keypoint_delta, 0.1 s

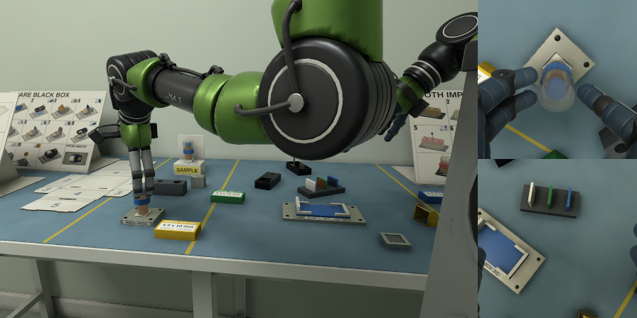R 286 115 611, -25 81 52, 83 -10 55, 126, tips 0 -75 146, 12 74 147, -12 74 147. L -209 204 557, -1 100 -1, -48 0 88, 35, tips 0 27 145, 12 -25 146, -12 -26 146. Camera 279, 0 25 97, 100 0 0

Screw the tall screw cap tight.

R500500500 L499501500504500493501500509t500496500i500505500m500505500
